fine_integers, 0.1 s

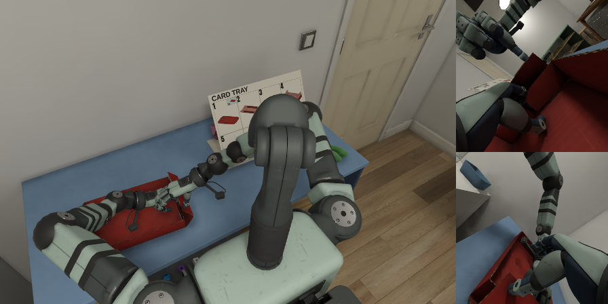R 421 79 106, 4 42 -91, 8 90 42, 75, tips 13 -5 104, 18 83 106, 3 83 105, -10 84 103. L 482 61 19, -4 -49 -87, 9 86 -50, 29, tips 13 -21 102, 17 -64 105, 4 -63 105, -11 -64 102. Base. Camera -152 192 911, 62 -34 -71, -48 -88 0
42070,7853,10631,1428,30418,6700,7494,1299,-478,10414,1756,8277,10552,313,8275,10545,-1025,8393,10252,48163,6139,1924,-1565,-30207,8018,2937,1287,-2124,10200,1741,-6370,10535,352,-6274,10509,-1061,-6415,10248,0,0,0

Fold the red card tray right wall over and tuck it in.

42033,5730,10416,1428,30170,7734,6706,1374,381,10550,1712,8366,10599,318,8294,10545,-1028,8375,10255,48076,6361,889,-1483,-30157,7820,5222,1387,-24,10200,1744,-6322,10550,352,-6574,10609,-1065,-6460,10243,1,8,3
